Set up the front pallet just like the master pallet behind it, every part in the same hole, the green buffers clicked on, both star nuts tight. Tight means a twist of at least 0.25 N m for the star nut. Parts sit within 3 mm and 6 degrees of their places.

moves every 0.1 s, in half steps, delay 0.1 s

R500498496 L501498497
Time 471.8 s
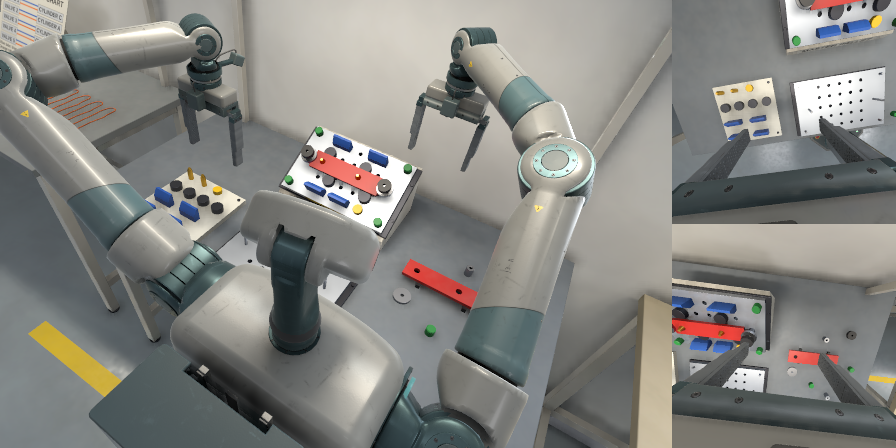C545 R576641453500600500585500447128e595589371 L442648450500600500585500447128e373590402

B498503500
B492511501
B484522501
B476533502
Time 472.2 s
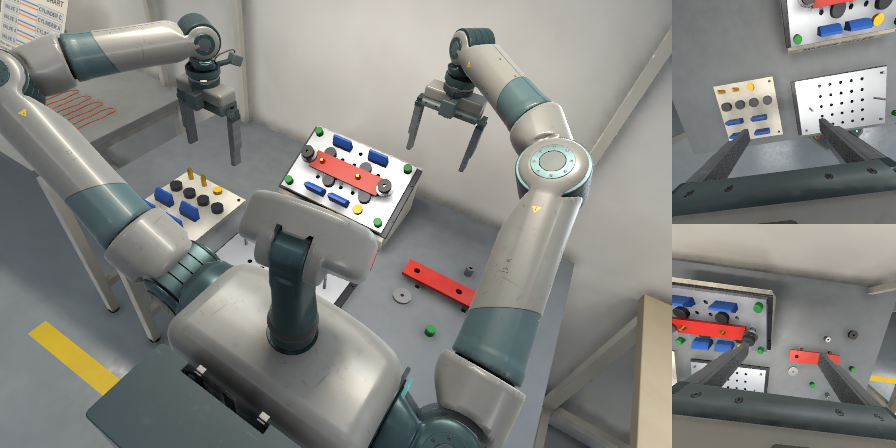C545 R574642453499600500585500447128e593589371 L440648450499600500585500447128e371590401

B470542502
B465549503
B463552503
B463553503
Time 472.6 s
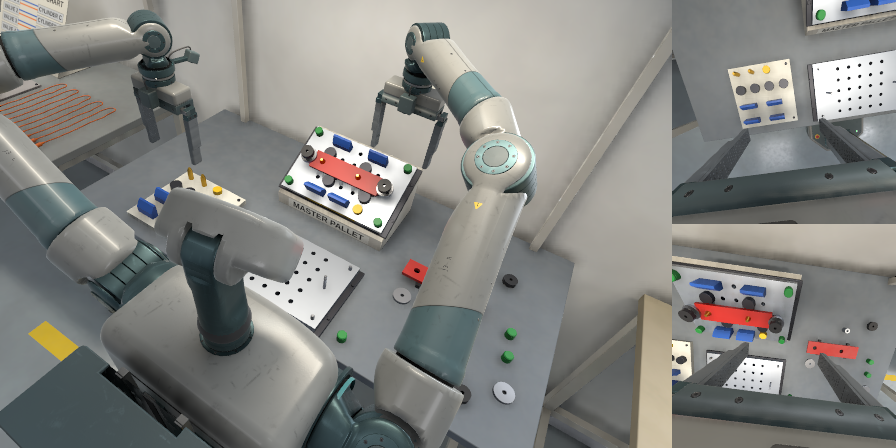C545 R545641452500600500585500448128e565589370 L411648448500600500585500448128e343591398

B464550503
L505496496 B467546503
B472539502
B478530502
